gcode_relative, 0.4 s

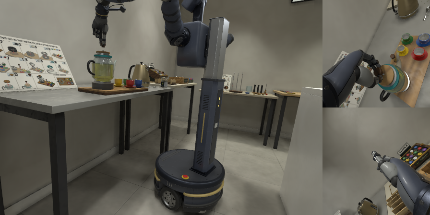R 388 -547 1170, 36 93 8, 90 -37 23, 0, tips 64 96 80, 23 80 105, 5 84 111, -13 79 106, -32 68 91. L 310 565 1075, 1 -1 -100, -90 43 -1, 20, tips 16 -29 124, 24 -64 125, 7 -64 125, -10 -43 56, -22 -42 51. Base. Camera -601 1156 931, 61 -77 -19, -77 -63 7

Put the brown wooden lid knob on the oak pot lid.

T2 G91 G1 X-0.3 Y1.1 Z-14.1 A0.0 B0.0 C0.0 S5.6
